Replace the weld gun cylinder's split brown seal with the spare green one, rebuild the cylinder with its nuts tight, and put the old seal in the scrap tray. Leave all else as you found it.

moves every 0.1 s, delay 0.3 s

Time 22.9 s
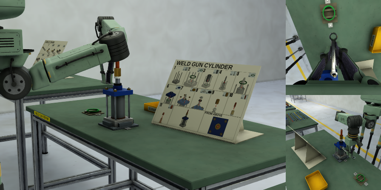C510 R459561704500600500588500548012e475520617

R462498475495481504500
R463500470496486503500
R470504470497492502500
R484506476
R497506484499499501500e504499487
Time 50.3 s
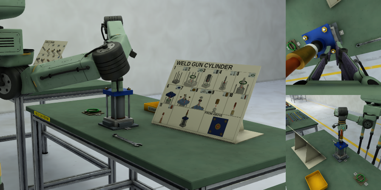C510 R474562653503599515534513407013e477529558

hold
R500500500500504501500
R500500499500523504500
R501500498501544507500
R502500498502554508500
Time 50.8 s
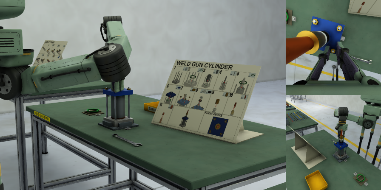C510 R474562653503599515576507436019e477530559

R500501498502556508500
R500501497501557508500
R499501497502557508500
R499501498502557508500e492485494
R499501498502556508500e498498497
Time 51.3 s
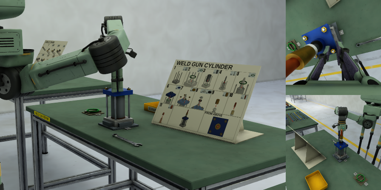C510 R475562652503599514513514402019e474522556

R499501498502557509500
R498500498501554508500
R497500499501534505500e493487499
R498499501501512502500
R500500501
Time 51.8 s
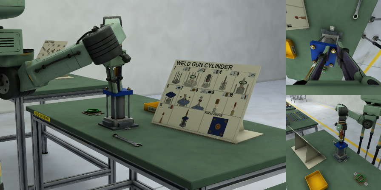C510 R474562651503599515420511441019e470515552

hold
R500500500500500500490
hold
hold
hold
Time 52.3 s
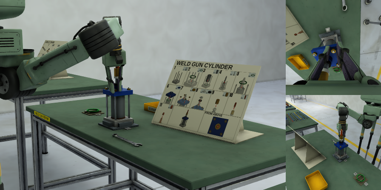C510 R473562651503599515406508467019e468512552

R500500501500496499500
R501500502499477496500
R502500502499456494500
R502500503499446492500
R502500503499443492500e512524506
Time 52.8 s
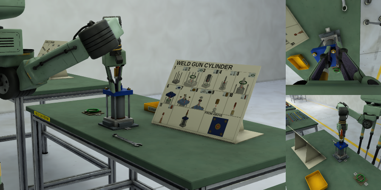C510 R473562651503599515406508466013e468512552

R501500503499443491500
R500500503499442491500
R499500503499442491500e510523510
R499500503498443492500
R498500503498443492500e503505504
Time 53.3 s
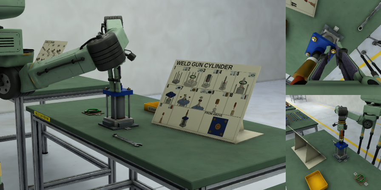C510 R474562652503599514472514405013e474522555

R498500502499447493510
R498500501499467495506e501502501
hold
R500500499500498500500
hold
